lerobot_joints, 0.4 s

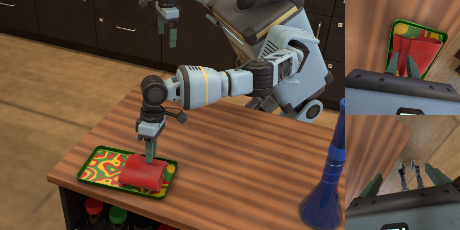R joints 151 7 -87 80 -62 101 -103, 459 20 205, 0 0 -100, 0 -100 0, 110. L joints -41 139 68 54 -84 85 155, 667 453 46, 11 16 -98, 59 79 20, 23. Torso joints 342. Camera 965 1403 891, -29 -76 -57, -94 35 1
{"right_j1.pos": 151.3, "right_j2.pos": 7.3, "right_j3.pos": -87.0, "right_j4.pos": 80.3, "right_j5.pos": -61.6, "right_j6.pos": 100.9, "right_j7.pos": -103.5, "right_grip.pos": 100, "left_j1.pos": -41.2, "left_j2.pos": 139.2, "left_j3.pos": 68.5, "left_j4.pos": 54.1, "left_j5.pos": -84.2, "left_j6.pos": 85.0, "left_j7.pos": 154.6, "left_grip.pos": 21, "t1.pos": 342.2}

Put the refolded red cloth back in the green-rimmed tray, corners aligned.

{"right_j1.pos": 151.3, "right_j2.pos": 7.3, "right_j3.pos": -87.0, "right_j4.pos": 80.3, "right_j5.pos": -61.6, "right_j6.pos": 100.9, "right_j7.pos": -103.5, "right_grip.pos": 100, "left_j1.pos": -42.3, "left_j2.pos": 139.3, "left_j3.pos": 68.0, "left_j4.pos": 53.4, "left_j5.pos": -84.0, "left_j6.pos": 83.7, "left_j7.pos": 154.2, "left_grip.pos": 21, "t1.pos": 342.2}
